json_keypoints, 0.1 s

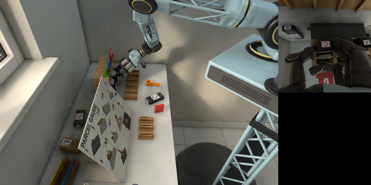R 762 236 122, 44 67 -59, -78 62 13, 49, tips 0 -35 175, 30 36 180, 0 37 182, -30 -25 119. Base. Camera -110 814 840, 57 -48 -67, -65 -76 0
{"arm": {"points": [709.8, 155.3, 193.3, 789.1, 215.0, 117.5, 735.6, 257.5, 126.3], "thumb": [0.0, -35.5, 175.5], "index": [30.3, 35.6, 179.6], "middle": [0.0, 36.7, 181.5], "ring": [-30.3, -25.4, 118.6]}, "base": [0.0, 0.0, 0.000]}

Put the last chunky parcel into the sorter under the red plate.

{"arm": {"points": [711.5, 155.9, 191.9, 784.8, 220.4, 117.2, 743.4, 253.3, 124.0], "thumb": [0.0, -23.6, 172.5], "index": [30.3, 31.0, 178.6], "middle": [0.0, 25.9, 179.5], "ring": [-30.3, -25.5, 118.9]}, "base": [0.2, 0.0, 0.000]}
